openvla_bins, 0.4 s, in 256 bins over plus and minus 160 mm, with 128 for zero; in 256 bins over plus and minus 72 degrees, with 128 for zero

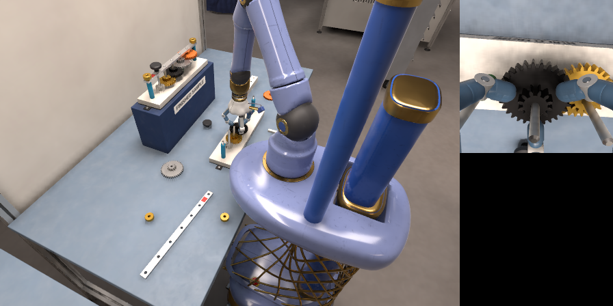R 37 -110 1176, 0 69 73, -77 46 -44, 44, tips 0 -30 132, 26 14 132, -26 14 132. Base. Camera 822, 0 -70 -71

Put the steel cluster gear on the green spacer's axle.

127 99 97 128 128 128 81 128 128 128 129 129 129 127 129 128 128 128 128
